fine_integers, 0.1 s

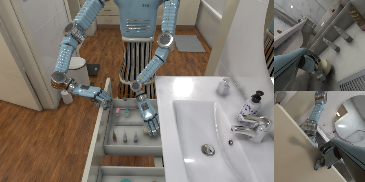R 561 -176 760, 21 20 -96, 0 98 20, 21, tips 16 70 127, 25 107 127, 6 108 127, -11 110 123, -28 113 106. L 575 76 610, -8 25 -97, -96 -29 0, 49, tips 17 -59 128, 25 -124 128, 7 -124 128, -12 -118 123, -28 -122 106. Camera 1203 6 1404, -77 -1 -64, -1 100 1
56059,-17648,76028,280,29202,2977,2056,1603,7033,12748,2523,10680,12737,627,10798,12735,-1129,10977,12264,-2766,11289,10629,57477,7602,60972,-23867,17691,3213,4918,1674,-5872,12831,2509,-12442,12760,653,-12440,12757,-1165,-11830,12260,-2771,-12177,10621

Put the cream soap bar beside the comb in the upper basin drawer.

56081,-17728,76075,376,29194,3071,521,1788,8522,12277,2400,9699,12531,598,10063,12548,-1126,10566,12189,-2769,11094,10638,57406,7989,59438,-23845,17686,3151,3425,1774,-7472,12631,2409,-10842,12660,632,-11595,12627,-1136,-11556,12248,-2763,-12245,10622
